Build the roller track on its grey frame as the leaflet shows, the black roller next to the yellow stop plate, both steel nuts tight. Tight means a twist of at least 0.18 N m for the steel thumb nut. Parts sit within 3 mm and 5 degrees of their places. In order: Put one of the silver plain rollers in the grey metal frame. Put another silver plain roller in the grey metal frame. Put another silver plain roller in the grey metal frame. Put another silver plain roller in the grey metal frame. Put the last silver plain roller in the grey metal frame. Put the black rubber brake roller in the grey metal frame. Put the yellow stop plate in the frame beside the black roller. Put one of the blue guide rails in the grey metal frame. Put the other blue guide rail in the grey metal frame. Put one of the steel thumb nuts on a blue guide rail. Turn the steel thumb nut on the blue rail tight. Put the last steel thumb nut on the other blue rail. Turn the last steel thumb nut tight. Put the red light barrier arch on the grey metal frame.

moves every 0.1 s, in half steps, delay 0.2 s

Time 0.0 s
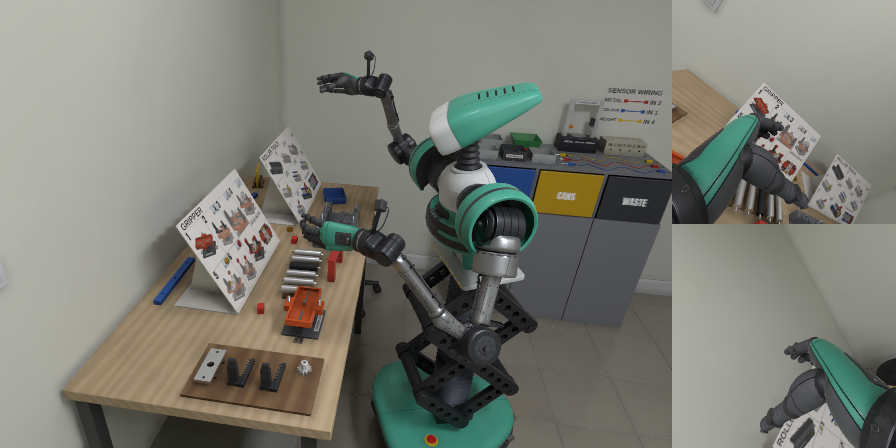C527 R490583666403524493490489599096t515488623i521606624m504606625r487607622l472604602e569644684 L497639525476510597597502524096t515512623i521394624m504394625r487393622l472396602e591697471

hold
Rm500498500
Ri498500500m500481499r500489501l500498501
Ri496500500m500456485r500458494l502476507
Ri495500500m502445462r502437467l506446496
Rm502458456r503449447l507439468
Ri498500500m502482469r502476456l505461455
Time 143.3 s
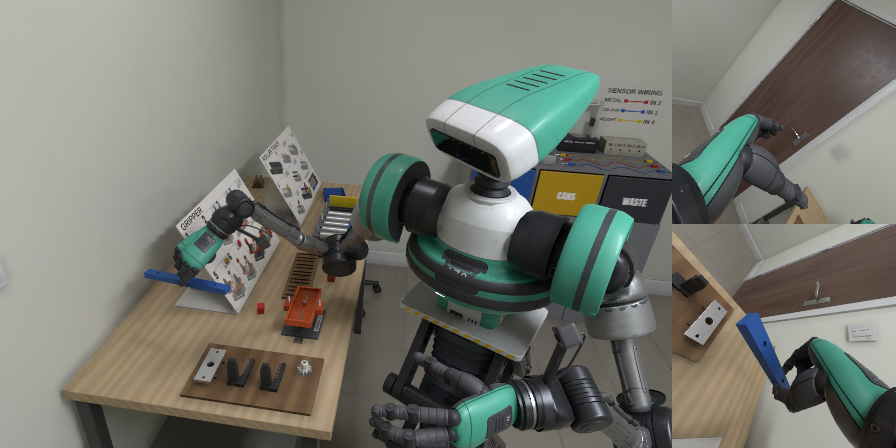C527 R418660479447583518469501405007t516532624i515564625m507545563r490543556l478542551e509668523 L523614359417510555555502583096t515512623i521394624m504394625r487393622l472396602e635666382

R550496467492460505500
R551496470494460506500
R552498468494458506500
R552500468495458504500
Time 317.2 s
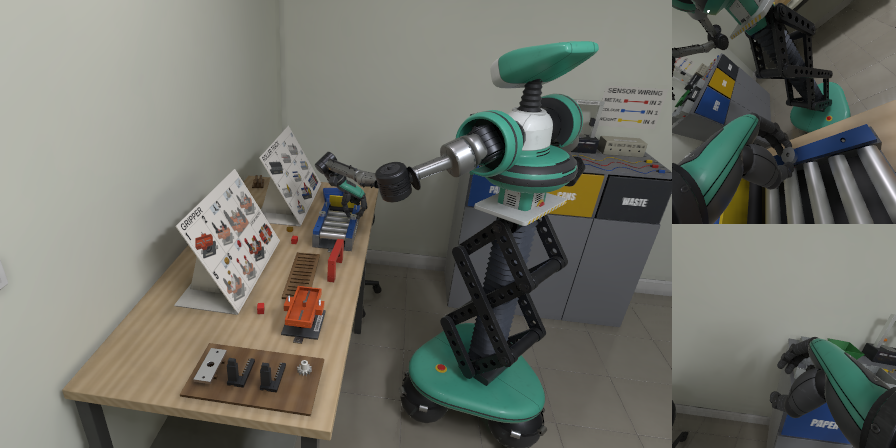C527 R658659770465579550535461585036t515521624i524573625m506573625r490540566l479539560e736663684 L522691632499600500400499493017t512469624i523436625m506440624r490457556l478458551e546632569

Lt500501500i500498500m500498500
Lt500501500i500497500m500497500
Lt501505500i500494500m500493500r500501501l500501501
Lt503506500i500496500m500493501r500501502
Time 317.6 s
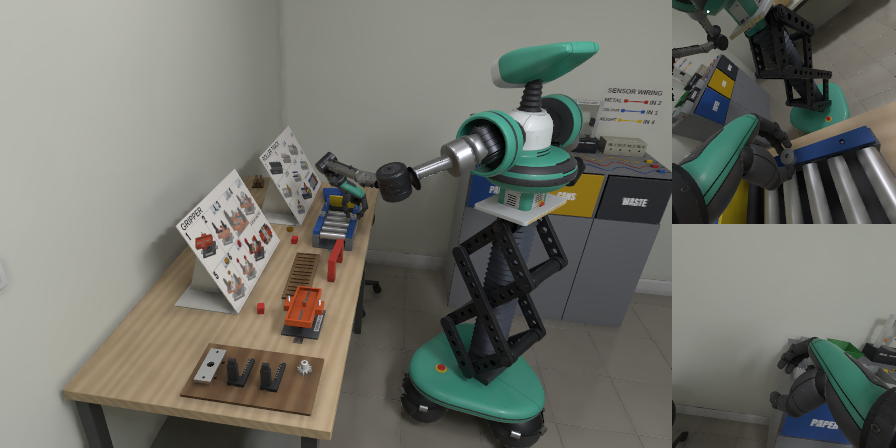C527 R659659769465579550535461585036t515521624i524573625m506573625r490540566l479539560e736663684 L522691632500600500400500493022t511472624i523434625m506437624r490457556l478458551e546632569

Li500497500m500494501r500502506l501502505
Lm500497501r500501504l500501504
L500500500500492500500t501501500r500503504l501501506
L500500500500456500500r500501505
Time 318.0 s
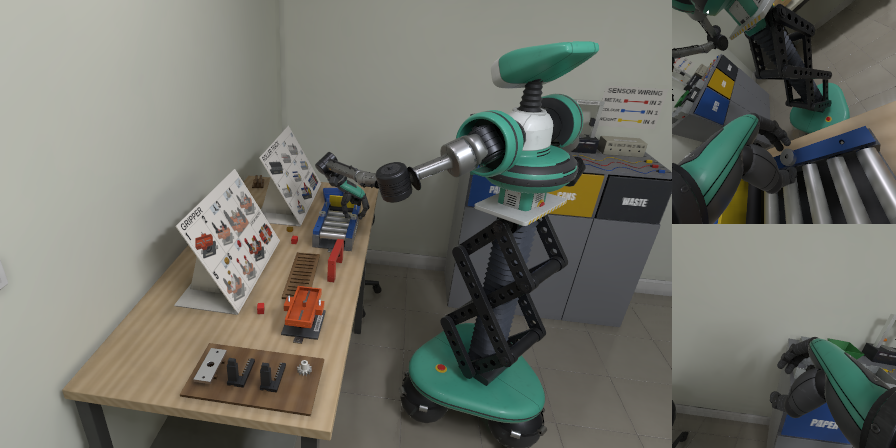C527 R659659769465579550535461585036t515521624i524573625m506573625r490540566l479539560e736663684 L522691631500600500400500493033t514478624i523429625m506430625r490459560l478460555e546632569

L500498500500414500500l501501503
L498496499501390498500r500499503
L498496499503384499500l500500501
L498498499502382501500
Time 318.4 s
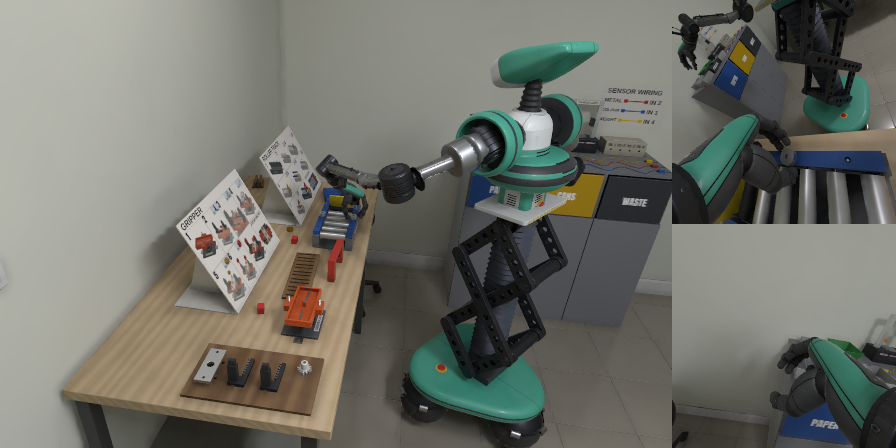C527 R658659770465579550535461585036t515521624i524573625m506573625r490540566l479539560e736663684 L522691632500600499414499448034t514478624i523429625m506429625r490460565l479461559e549628558

L500498500502390501500
L502496501503428499500
hold
L501500503503494499500
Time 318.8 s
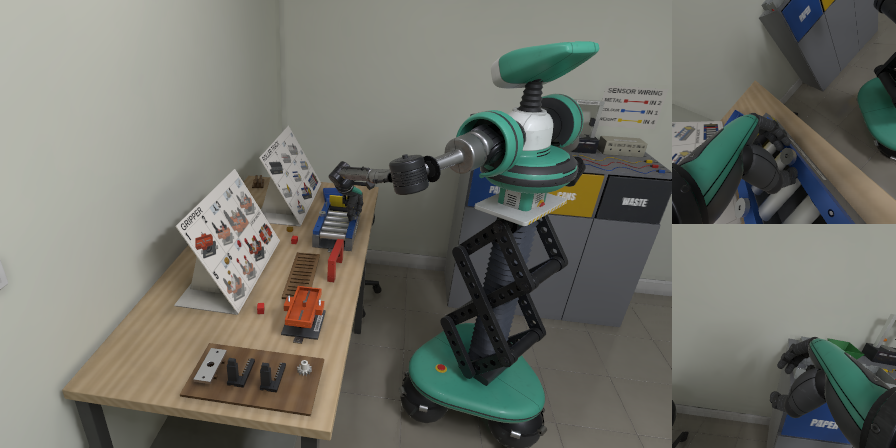C527 R659659769465579550535461585036t515521624i524573625m506573625r490540566l479539560e736663684 L522691631500600499468499405034t514478624i523429625m506429625r490460566l479461559e553613544

hold
L498500499
hold
L498498499
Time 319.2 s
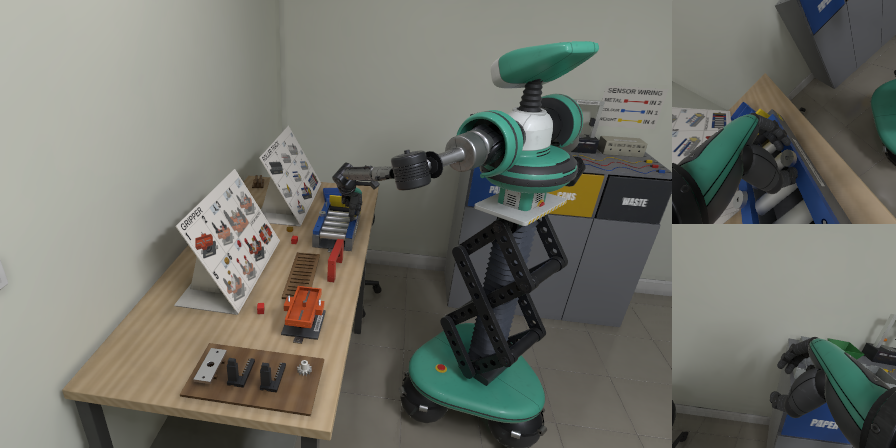C527 R658659769465579550535461585036t515521624i524573625m506573625r490540566l479539560e736663684 L522691632500600500470500405034t514478624i523429625m506429625r490460566l479461559e553612544

L498500499
Lt501495500i501504500m500505500
Lt501489500i501510500m500511500
Lt501489500i500510500m500511500
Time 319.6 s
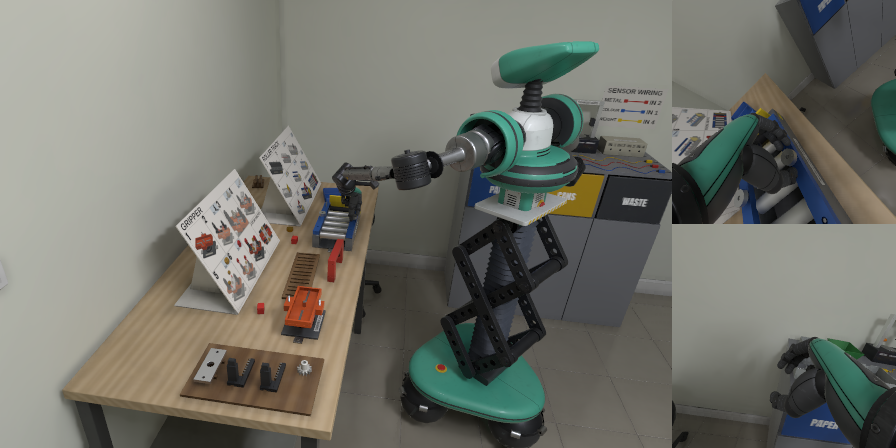C527 R659659769465579550535461585036t515521624i524573625m506573625r490540566l479539560e736663684 L522691631500600500470500405032t514477624i523430625m506430625r490460566l479461559e553612544

Lt500490500i500510500m500505500
Lt500500499i499500500m500501500
Lt501489496i499504498m500505497r500500499l500500499
Lt502479492i498508496m499510495r500500497l500500497
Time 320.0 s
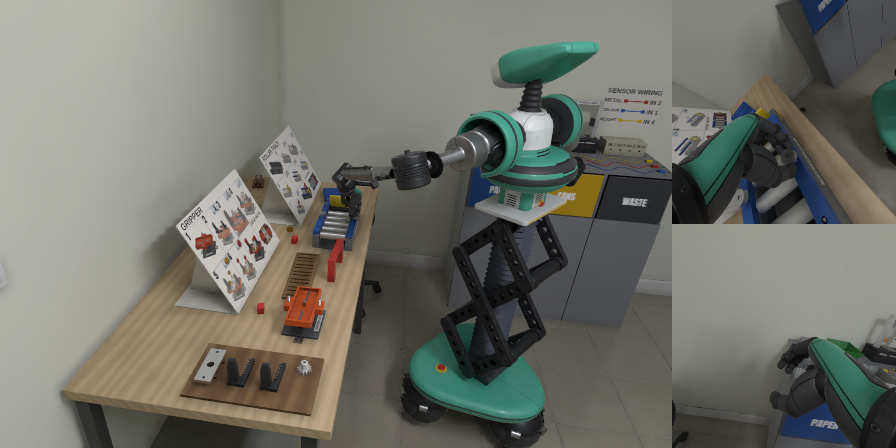C527 R659659769465579550535461585036t515521624i524573625m506573625r490540566l479539560e736663684 L522691631500600500470500405020t515472625i524438626m506437626r490460566l479461559e553612544

Lt502479494l501500497
Lr500500497
Lr500500497l501499498
Lt501481494l500500498
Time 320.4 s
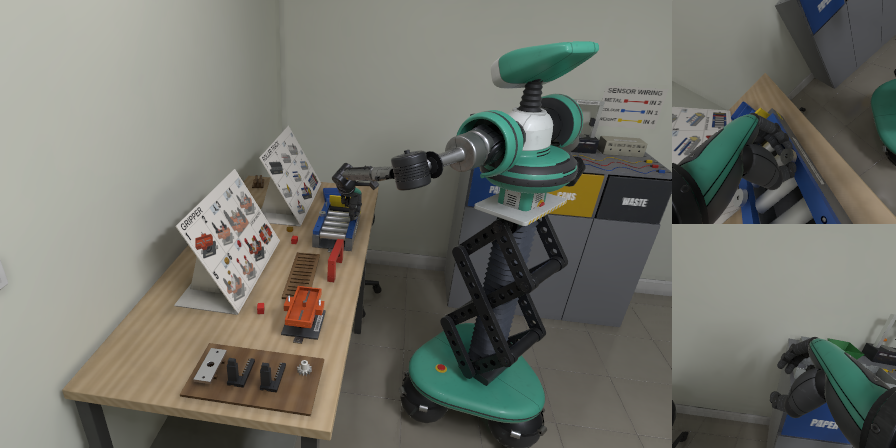C527 R659659769465579550535461585036t515521624i524573625m506573625r490540566l479539560e736663684 L522691631500600500470500405017t515470624i524438625m505438625r490460563l479461557e553612544

Lr500500497l500500498
Lr500500497l500500498
L500498500500502500500t501480493i498509497m500510496l500499498
L500498500500520500500r499499498l500499498
L500498500500538500500l500499498
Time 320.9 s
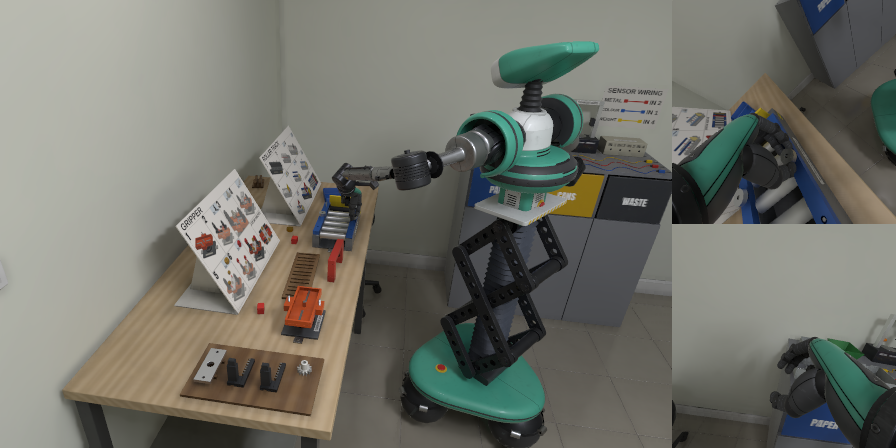C527 R659659769465579550535461585036t515521624i524573625m506573625r490540566l479539560e736663684 L522691631500600500470500405017t515470624i524438625m505438625r491460559l479460554e553612544

L501498503500550500500r500499498
L502498501500552500500t499478492i499511497m500511495r500499499l500499499e488542532
L502498501500552500500t499475491i499513496m500511495
L503500499500552500500t498474490i499514495m500511495r500498499
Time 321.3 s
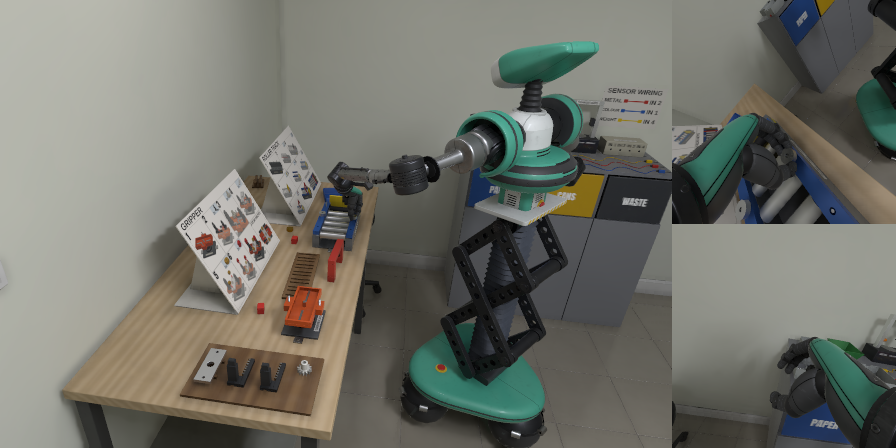C527 R658659769465579550535461585036t515521624i524573625m506573625r490540566l479539560e736663684 L522691631500600500447500415017t518470624i523437625m505440625r490459557l478459551e551620548

L504500498498552499500i498515495
L505500496497554501500m500508496
L505500496497554501500
L505500496498550499500
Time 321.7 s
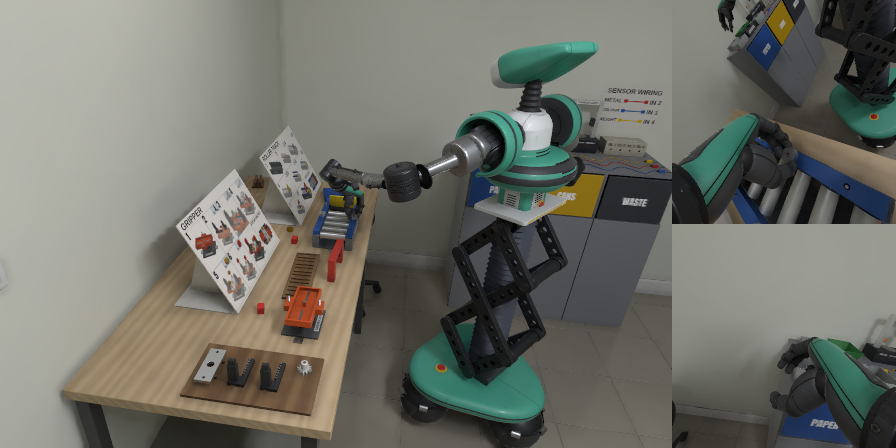C527 R658659770465579550535461585036t515521624i524573625m506573625r490540566l479539560e736663684 L521691632500600501421501439015t518469624i523436625m505442624r490457556l478458551e549627556

L506498494498534499500t494476490i498518494m501506497
hold
L506498494t491476491i498518494
hold
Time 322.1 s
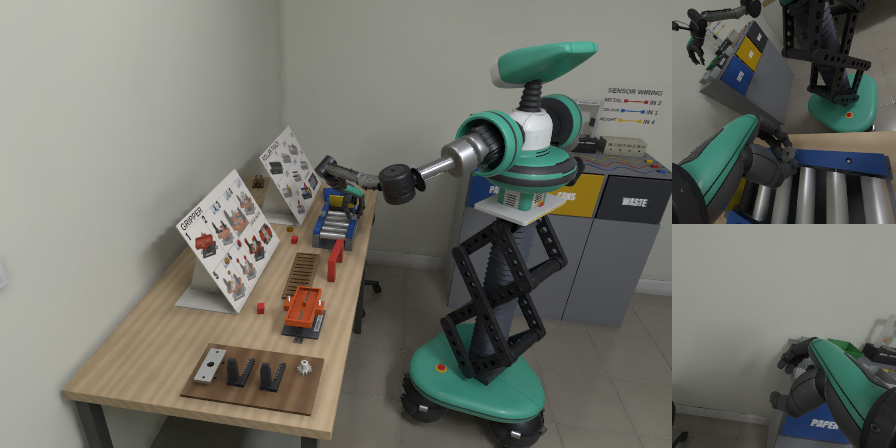C527 R658659770465579550535461585036t515521624i524573625m506573625r490540566l479539560e736663684 L521691632500600501407500463014t521468623i523435626m505443624r490457556l478458551e548631562

Lt490476490m500505497
Lt495488496i498509497m500502498
Lt501500500i499500500m500499500
Lt500501500i499499500
Lt500501500i500498500m501498500
L504500493500502500500t499501500i500498500m500497500
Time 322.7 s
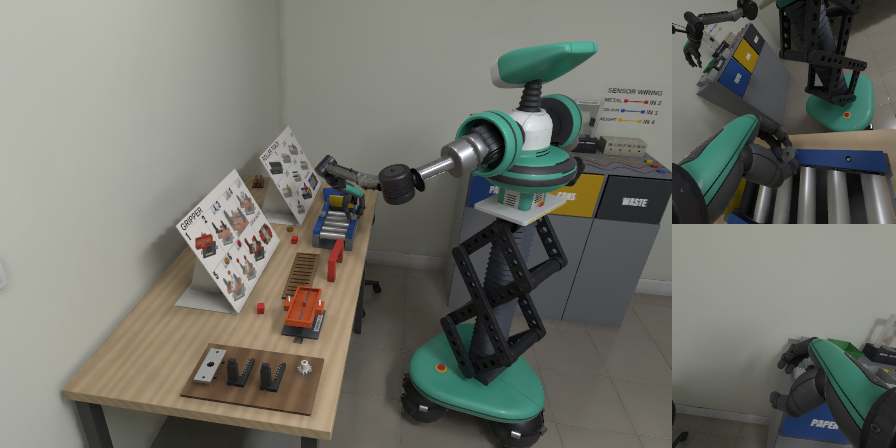C527 R658659770465579550535462585036t515521624i524573625m506573625r490540566l479539560e736663684 L522691632500600500407500463017t522470624i524434626m505443624r490457556l478458551e548631562

Lt499502500i500497500m500496500
Lt496508500i500494500m501487501r500502504l501502502
Lt494509500i500496500m501485501l501503503
Lt495505500i500498500m502487501r500502507l500502505
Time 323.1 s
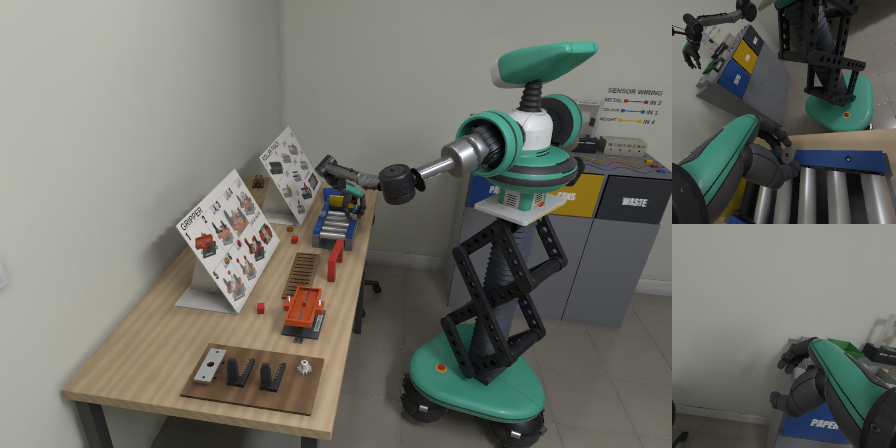C527 R658659770465579550535461585036t515521624i524573625m506573625r490540566l479539560e736663684 L522691632500600501407500464025t521473624i524430626m505437624r490457557l478459551e548631562

Lt497501500m501497500
L499500502500482500500l500500503
L499498502500450500500m500503500r500500502
L500498500500424500500t499499500r500500502l501500502
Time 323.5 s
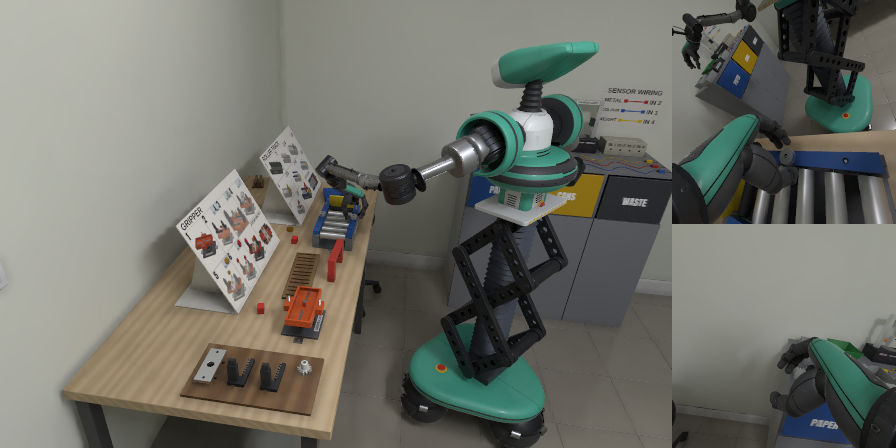C527 R659659769465579550535461585036t515521624i524573625m506573625r490540566l479539560e736663684 L522691631500600500408500461036t516478624i524428626m507427625r490459563l478461556e548630561

L501498498500414500500
L501498498500412500500r500500502l500500502
L500498500502412501500
L500498500503430499500l500500501
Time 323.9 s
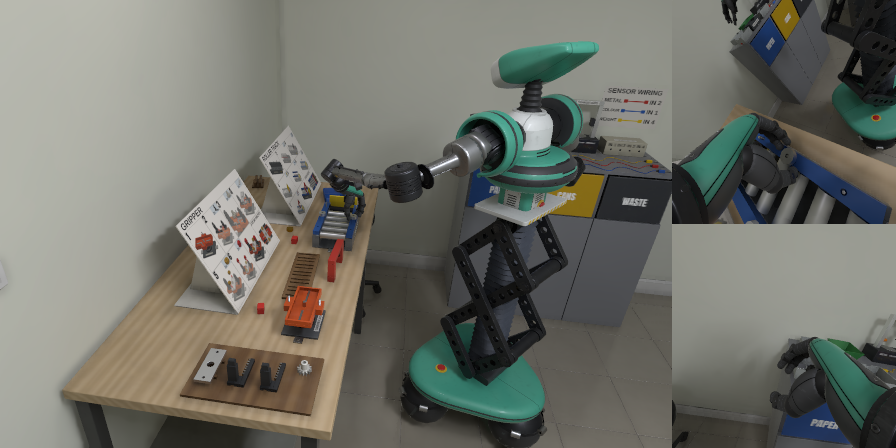C527 R659659769465579550535461585036t515521624i524573625m506573625r490540566l479539560e736663684 L522691631500600499442499419034t515477624i524428626m507429625r490459565l479461559e551621549

L500500500503462499500
L500500500
L500500500
hold
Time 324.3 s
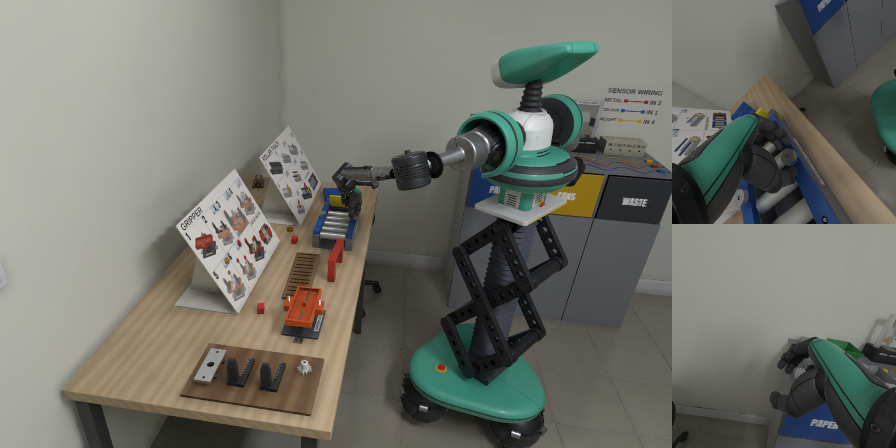C527 R659659769465579550535461585036t515521624i524573625m506573625r490540566l479539560e736663684 L522691631500600500471500404034t515477624i524428626m507429625r490459566l479461559e553612543

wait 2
L498500499t500498500i500504499m500502500
Lt500493500i500510499m500508500
Lt500489501i500513500m500511501
Lt500490500i500511500m500512500
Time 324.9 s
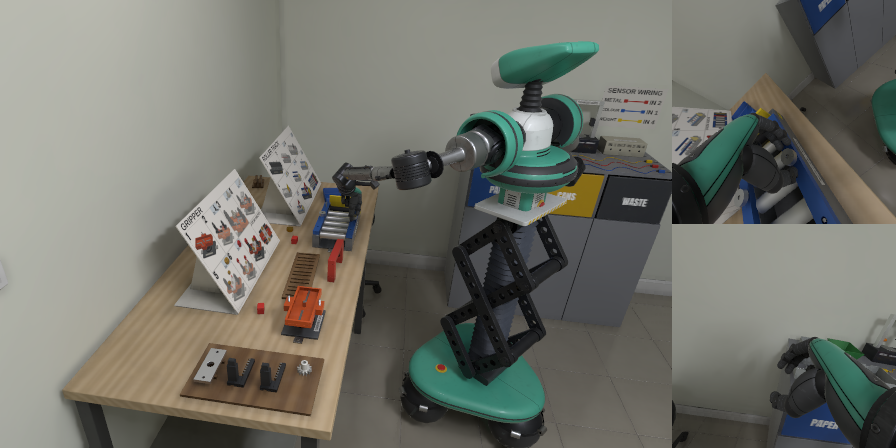C527 R659659769465579550535461585036t515521624i524573625m506573625r490540566l479539560e736663684 L522691631500600500470500404032t515477624i524430625m507430625r490459566l479461559e553612543

Lt500497499i500500499m500500499
Lt501489496i499504497m499502497r500500498l500500498
Lt502479492i498508496m499507495r500500497
Lt502482494m499507497l501500497
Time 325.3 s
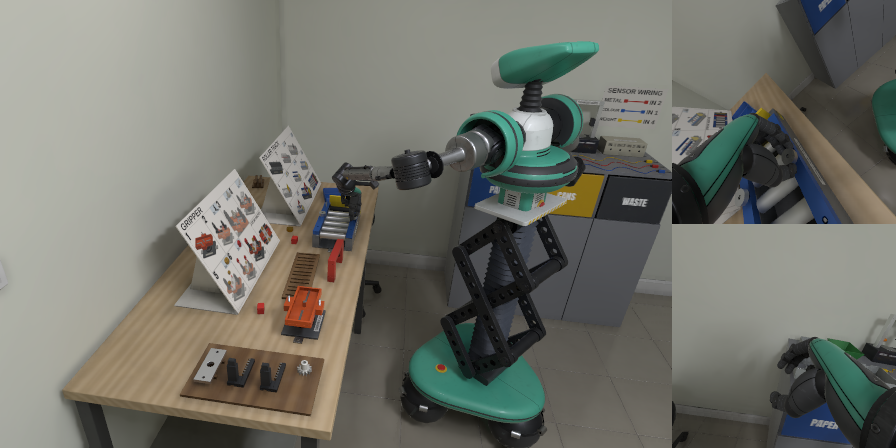C527 R659659769465579550535461585036t515521624i524573625m506573625r490540566l479539560e736663684 L522691631500600500470500404020t515472625i524437626m507437626r490459566l479461559e553612543

L500498500t502482494i498511497m500508497r500500497
Lr500500497l501499497
hold
Lt501483495r499500497l500500498
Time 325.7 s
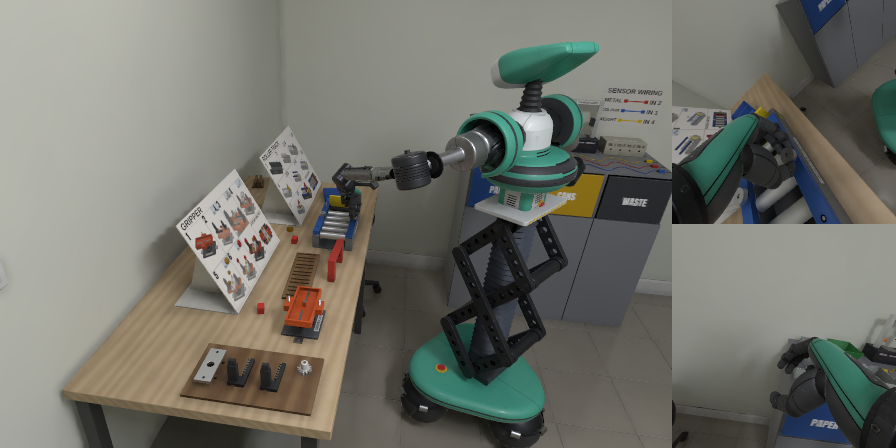C527 R659659769465579550535461585036t515521624i524573625m506573625r490540566l479539560e736663684 L522691631500600500470500404018t516469624i524437625m506437624r491459563l479461556e553612543

Ll500500498
Lr500500497l500500498
hold
L500498500500504500500t501482494r500499498l500499498
L500498500500520500500
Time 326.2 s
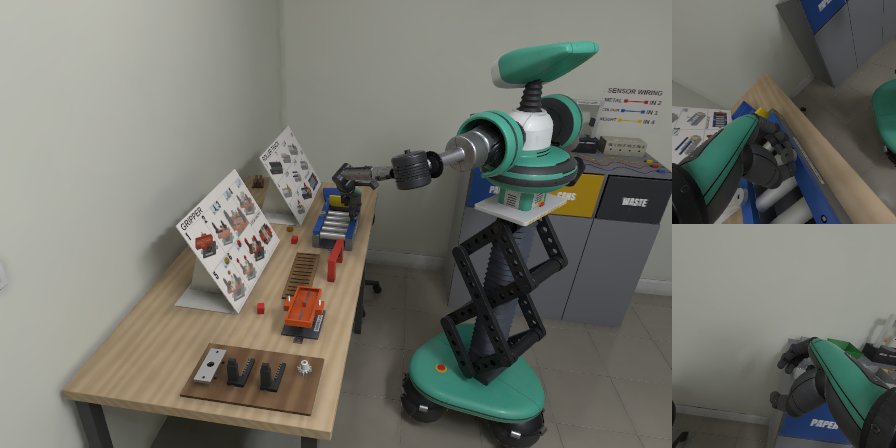C527 R659659769465579550535461585036t515521624i524573625m506573625r490540566l479539560e736663684 L522691631500600500470500404018t516470624i524437625m506437624r490460558l479460553e553612543

L500498500500538500500
L500498500500550500500t500482494m500507498r500499499l500499499e488540528
L501498498500552500500t500481493i498512496
L503498499499552502500t499478492i498514495m500508497r500499499
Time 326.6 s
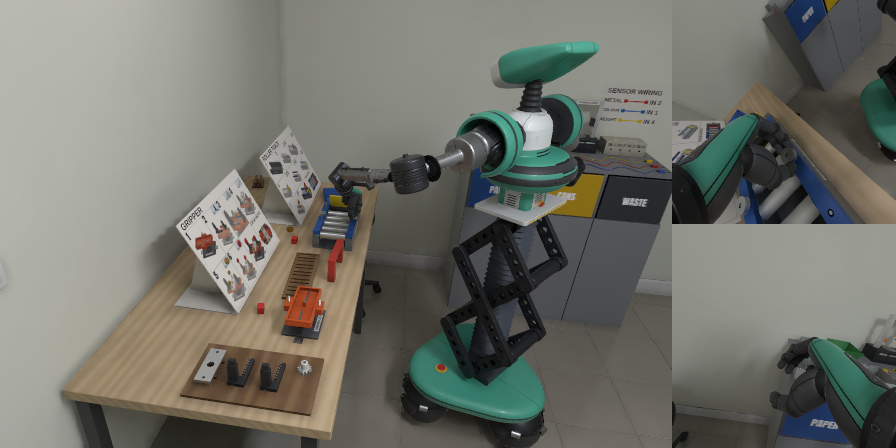C527 R658659769465579550535461585036t515521624i524573625m506573625r490540566l479539560e736663684 L522691631500600501451501413018t517470624i524436625m506438624r490459557l478459551e552618546

L504500498497552501500t500477491i498516494m500508496r499499499
L504500498498554499500t500476491i498517494m500508496
L505500496498554499500t499476491m500507497
L506500494498554499500t497476491r500499500
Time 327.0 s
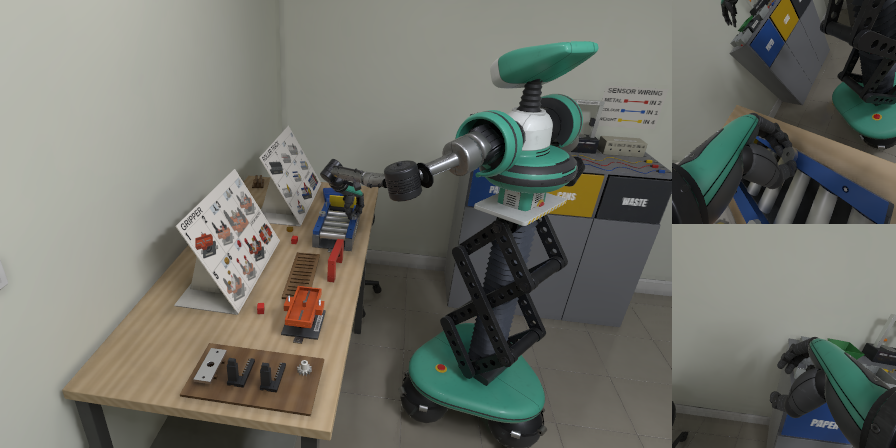C527 R658659770465579550535461585036t515521624i524573625m506573625r490540566l479539560e736663684 L521691632500600501423500436015t518468623i523435625m506441624r490458556l478458550e549625554

L504500493497550501500
L505500491498534499500t494476490i498519493m500504498
hold
Lt492477490
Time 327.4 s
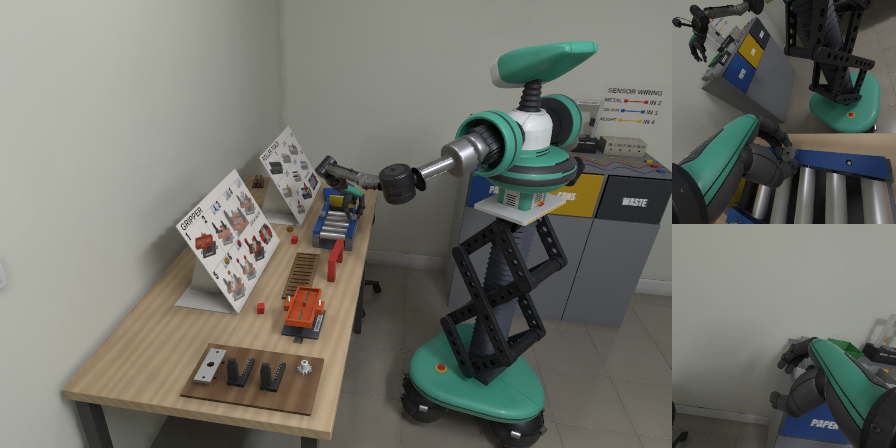C527 R658659770465579550535462585036t515521624i524573625m506573625r490540566l479539560e736663684 L521691632500600501407500462014t521468624i524435626m505443624r490457556l478458550e548630562

L504498493
Lt490477491m501503498
Lt495488496i499510497m501502499
Lt501500500i500501500m500501500
Lt500501500i500499500m500499500
Lt499501500i500498500m500498500
Lt499501500i500498500m500496500
Lt499502500i500497500m500496500
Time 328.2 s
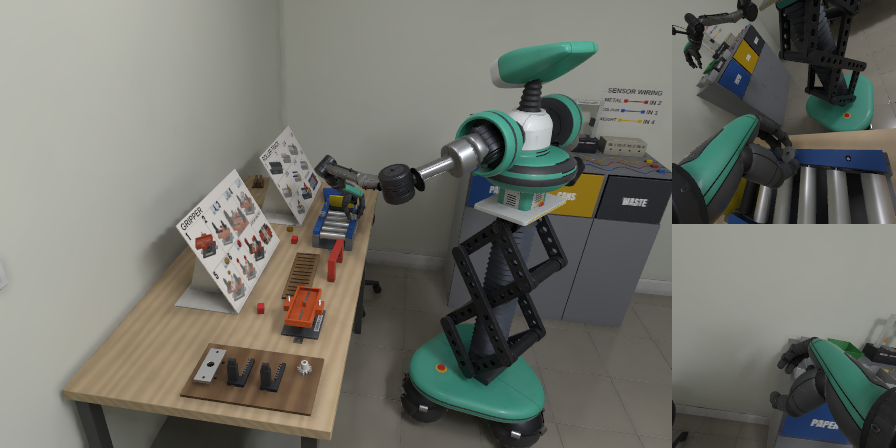C527 R658659770465579550535462585036t515521624i524573625m506573625r490540566l479539560e736663684 L521691632500600501407501464017t522470624i524433626m505443624r490457556l478458550e548631562

Lt497509501i500494500m501487501r500502503l500501503
Lt495509501i500496500m501485501r500501503
Lt495506500m502487500r500502506l501502506
Lm501497501r500500504l501501503
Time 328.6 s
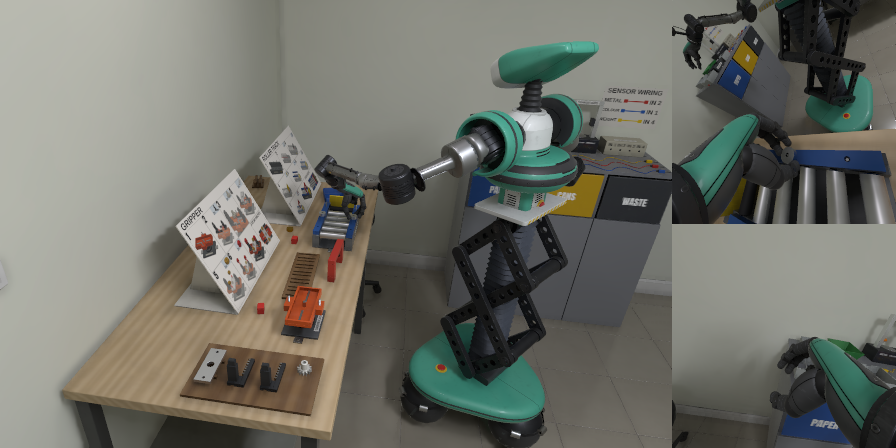C527 R658659769465579550535461585036t515521624i524573625m506573625r490540566l479539560e736663684 L522691631501600500407501464029t520475624i524429626m505433625r490458558l478459552e548630562

Lt498500500r500501503
Lm500503500r500500502l500500502
L501490498r500500502
L505474496r500500502
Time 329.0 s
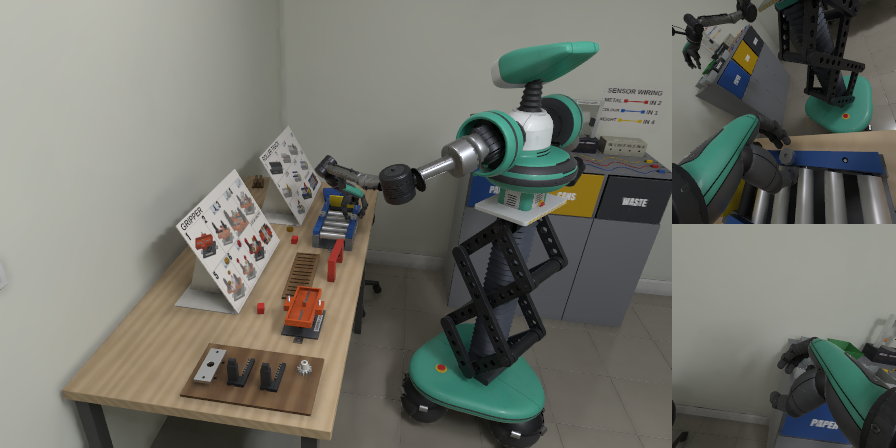C527 R659659769465579550535461585036t515521624i524573625m506573625r490540566l479539560e736663684 L522691631501600500407501464037t516479624i524428626m506426626r490459562l479460556e548630562

L512452488r500500502l500500502
L522430476
L526424469r500501501
L527432470500500500500r500501501l501500501
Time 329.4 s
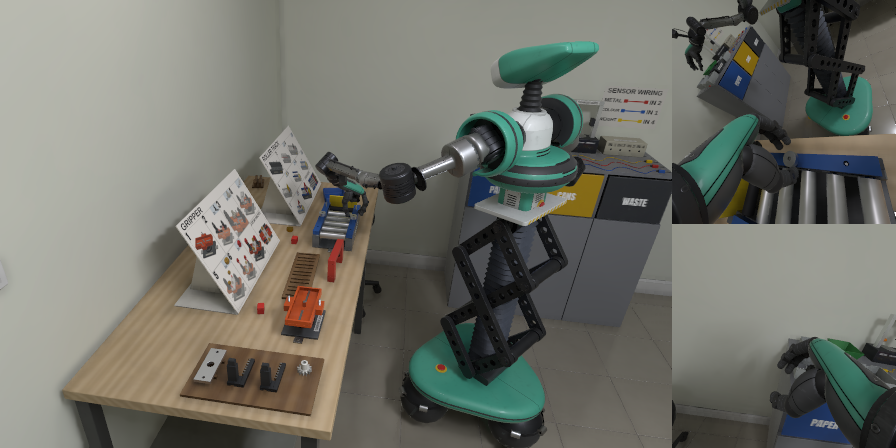C527 R658659769465579550535461585036t515521624i524573625m506573625r490540566l479539560e736663684 L523685630500600500407500464036t516479624i524428626m506428625r490459565l478461558e548626557

L521456477
L511478490
hold
L500500500
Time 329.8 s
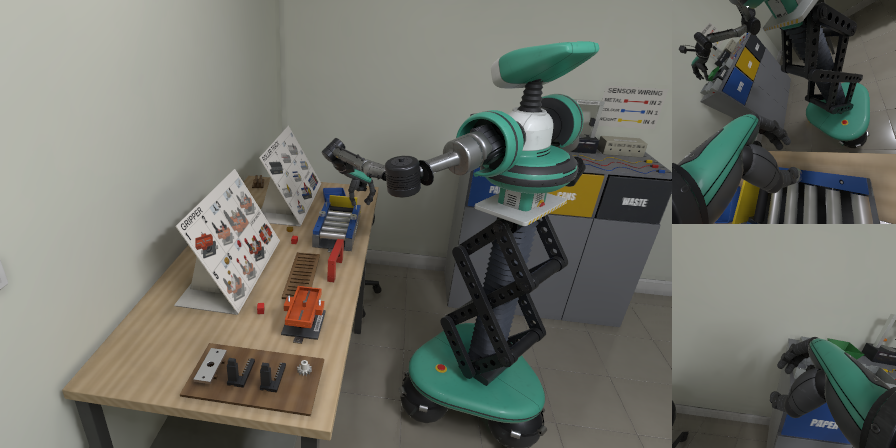C527 R659659769465579550535461585036t515521624i524573625m506573625r490540566l479539560e736663684 L528673624500600500407500464036t516479624i524428626m506428625r490460566l479461560e550619551

hold
hold
Lt499504501i499495501m500504498
Lt499514502i497484502m499516488
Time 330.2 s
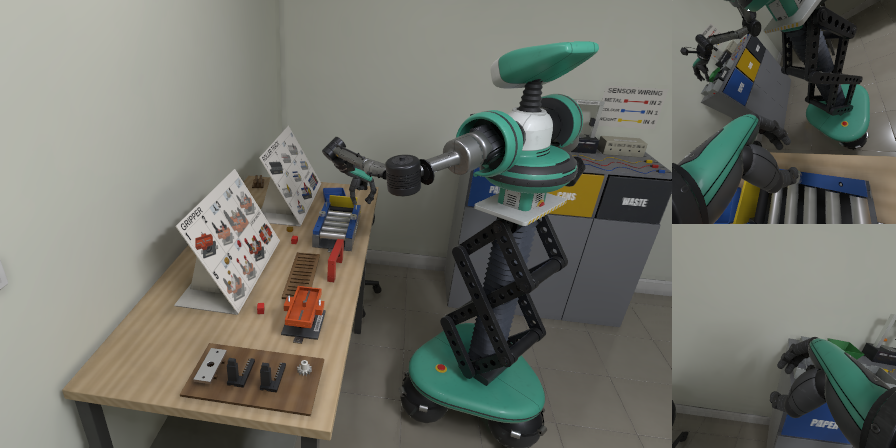C527 R659659769465579550535461585036t515521624i524573625m506573625r490540566l479539560e736663684 L528673624500600500407500464036t516479624i524428626m506428625r490460566l479461560e550619551

Lt499525500i494476500m499528468
Lt500528498i493475497m500523459
Lt500521497i494482496m501511465
Lm501503484
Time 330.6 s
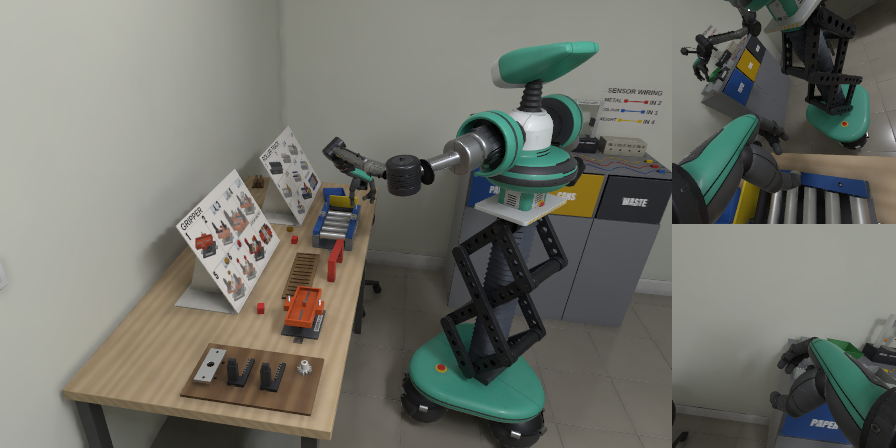C527 R659659769465579550535461585036t515521624i524573625m506573625r490540566l479539560e736663684 L528673624500600500407500464052t514497626i519408627m505451602r490460566l479461560e550619551

Li499497499m501501494
Lm500500496
L500500500499498502500t500498501i500503501m500499497
L497498493498488503500t500492502i500508502
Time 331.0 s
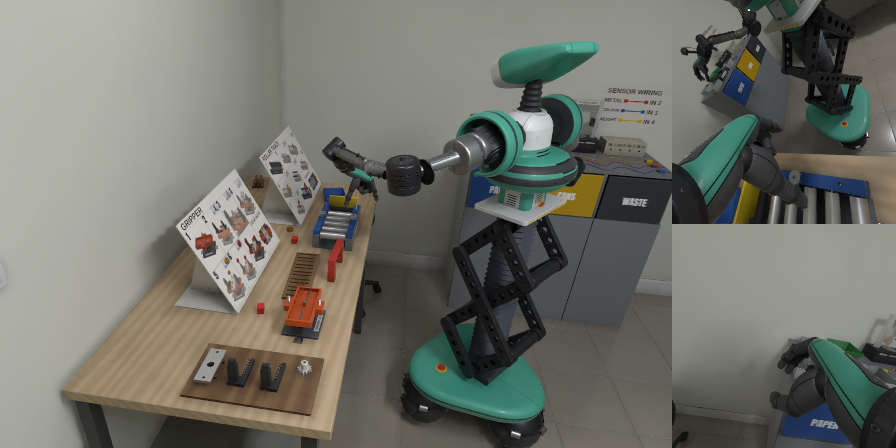C527 R659659769465579550535461585036t515521624i524573625m506573625r490540566l479539560e736663684 L528673624500600500407500464071t515512623i515394624m506457577r490460566l479461560e550619551

L494496487497476505500t501487501i500511501
L490496478498460508500t501487501i500512501
L487496471496448511500i500511500
L485494466493440512500i500512500
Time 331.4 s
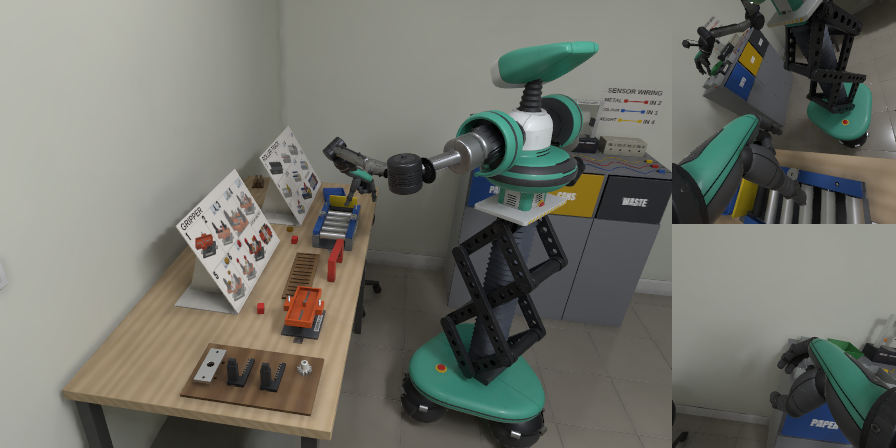C527 R658659769465579550535461585036t515521624i524573625m506573625r490540566l479539560e736663684 L527673623498600498411497454058t515504624i515405626m506456575r490460566l479461560e551614546

L484492465493438512500t500497498i500511500
L482494464492438514500t500492499i500511500e538422464
L482494464490438513500t500490500i500505500
L481494461487440513500t500489500i500505500
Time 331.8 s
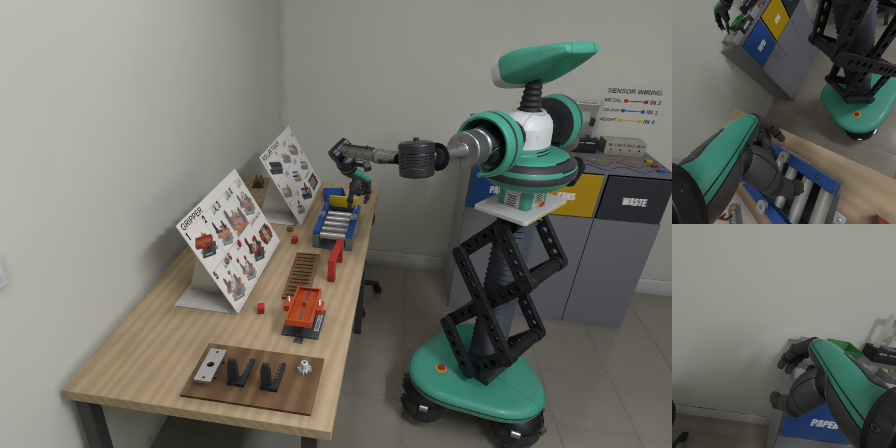C527 R659659769465579550535461585036t515521624i524573625m506573625r490540566l479539560e736663684 L524672615492599491438488423043t516495625i515419626m506456575r490460566l479461560e558597538

L480494460487440513500t499498500i500504499
L480496460486440515500t500491499i501513498m500500498r500500498l500500498
L480496460485440517500t500499500i500501500m500500499r500499500l500501500
L480496460484442516500t500496500m500500501r500500501
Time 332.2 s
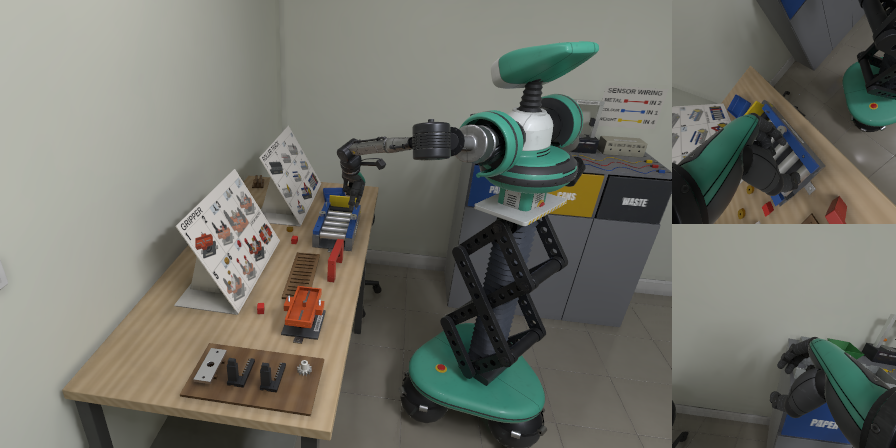C527 R659659769465579550535461585036t515521624i524573625m506573625r490540566l479539560e736663684 L520671607489597478477476406030t515486624i515426625m506456574r490460566l479461560e565585535

L478498459484442516500m500500501r500500501l500500501
L478500459484442516500
L479502457484442519500
L477504456483442520500
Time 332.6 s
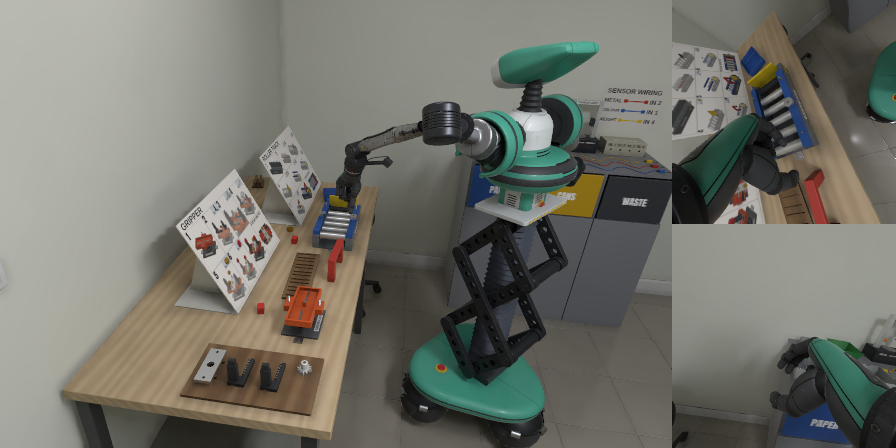C527 R659659769465579550535461585036t515521624i524573625m506573625r490540566l479539560e736663684 L516670598491592463519465408025t515482624i515426625m506456574r490460566l479461560e568574537

L477508456484442523500
L478510454485444526500
L479514453487446530500
L481520449489448533500
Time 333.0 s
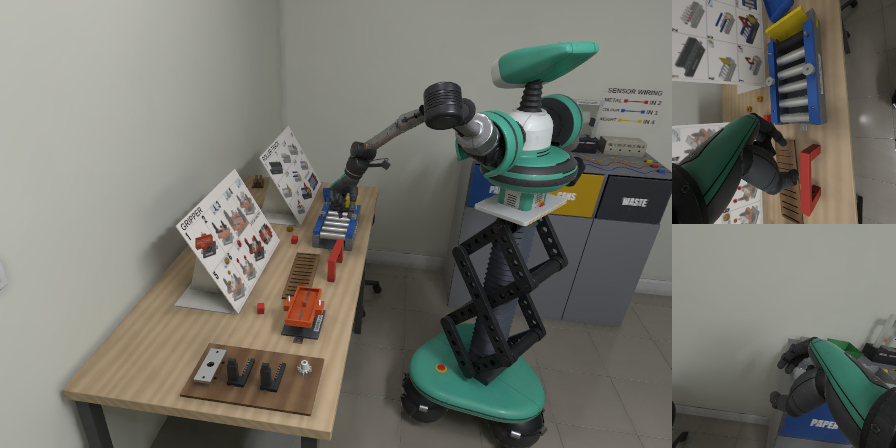C527 R659659769465579550535461585036t515521624i524573625m506573625r490540566l479539560e736663684 L511671588496586450557461428025t515481624i515426625m506456574r490460566l478461560e568567544

L482526448491450539500
L486532450495454544500
L487534455498458546500
L493534465500466542500
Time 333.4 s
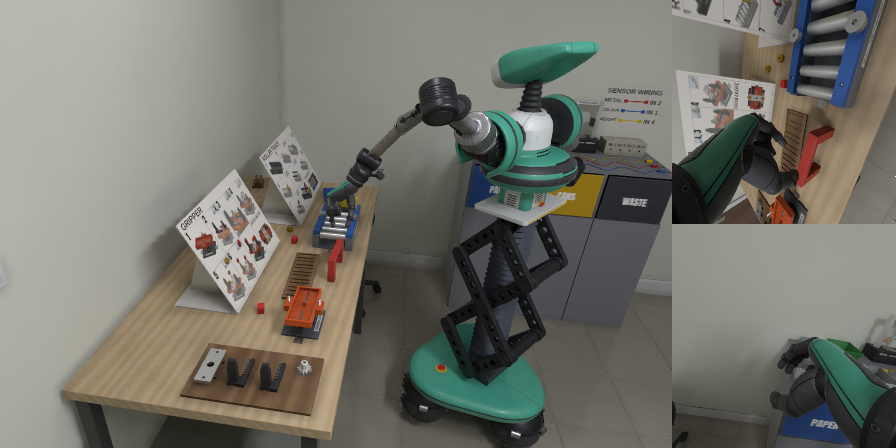C527 R659659769465579550535461585036t515521624i524573625m506573625r490540566l479539560e736663684 L508675578495581442586474456025t515481624i515426625m506456574r490460566l478461560e564570545

L495528474501474533500
L498518485501486522500
L500508493
L501504498498498503500
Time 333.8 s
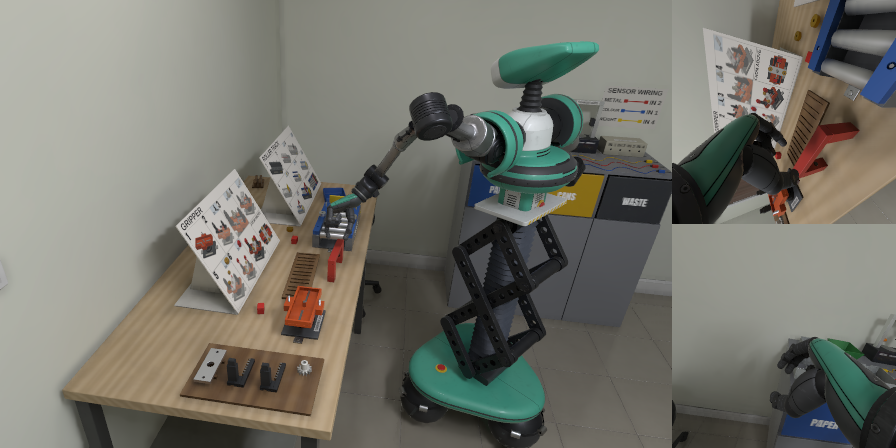C527 R659659769465579550535461585036t515521624i524573625m506573625r490540566l479539560e736663684 L506681572487579441597498476025t515481624i515426625m506456574r490460566l478461560e561578543

L503502499
hold
hold
hold
